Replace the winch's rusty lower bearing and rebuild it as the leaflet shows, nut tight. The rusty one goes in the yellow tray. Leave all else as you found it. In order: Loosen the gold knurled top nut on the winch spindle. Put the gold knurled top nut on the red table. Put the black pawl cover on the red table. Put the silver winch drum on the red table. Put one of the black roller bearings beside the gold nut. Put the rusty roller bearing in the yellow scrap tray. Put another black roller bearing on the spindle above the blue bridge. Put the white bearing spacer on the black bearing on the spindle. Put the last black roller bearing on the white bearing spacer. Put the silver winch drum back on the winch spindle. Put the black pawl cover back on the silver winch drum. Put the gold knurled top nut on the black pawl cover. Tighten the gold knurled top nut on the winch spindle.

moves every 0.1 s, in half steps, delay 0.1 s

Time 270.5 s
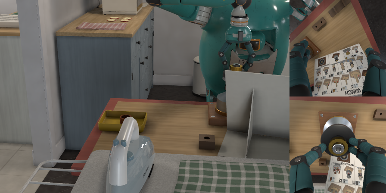C520 R582598597500600500600500507052t500465645i512533646m488534646e511537620 L658574582500600500569500428126t500575645i512426647m488426647e717537623

R500500500500394500500
R500500500500394500500e501512496
R500502500500394500500
R500500500500394500500e498506499
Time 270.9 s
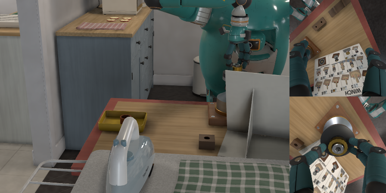C520 R582598597500600500565500576052t500465645i512533646m488534646e511540619 L658574582500600500569500428126t500575645i512426647m488426647e717537622

R500498500500394500500
R500500500500396500500
R500502500500394500500
R501500498500394500500e500508497
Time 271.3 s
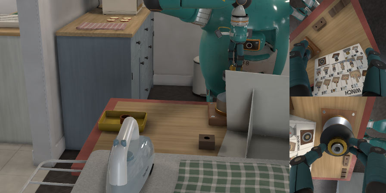C520 R582598597500600500490500600052t500465645i512533646m488534646e510543619 L658574582500600500569500428126t500575645i512426647m488426647e717537622

R500500500500398500500
R500498500500416500500
R500500500500440500500
R500502500500468500500
